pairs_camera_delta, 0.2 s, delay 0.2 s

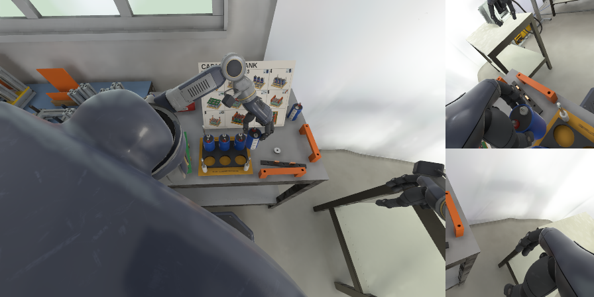R 448 123 401, -7 41 91, 80 -52 30, 57, tips 15 11 125, 24 83 125, 6 83 125, -10 40 66, -22 40 59. L 118 -54 546, -4 60 80, -93 -32 19, 43, tips 15 -17 124, 24 -74 125, 6 -75 125, -10 -43 56, -22 -42 51. Base. Head 43 60. Camera 624, 0 -50 -86

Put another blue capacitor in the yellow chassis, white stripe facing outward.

R: position x=+0 y=+0 z=+0 grip=+1 thumb thumb_x=+0 thumb_y=+0 thumb_z=+0 index index_x=+1 index_y=+0 index_z=+0 middle middle_x=+0 middle_y=+0 middle_z=+0 ring ring_x=+0 ring_y=+1 ring_z=-1 little little_x=+1 little_y=+0 little_z=-1 | L: position x=-35 y=+54 z=+39 rotation rx=-0.1 ry=+2.7 rz=+4.8 grip=-15 thumb thumb_x=+1 thumb_y=-21 thumb_z=-4 index index_x=-1 index_y=+10 index_z=-1 middle middle_x=+0 middle_y=+9 middle_z=-2 ring ring_x=+0 ring_y=+0 ring_z=+0 little little_x=+0 little_y=+0 little_z=+0 | base forward=+0 left=+0 turn_left=+0.0 | head pan=-0.1 tilt=+0.0
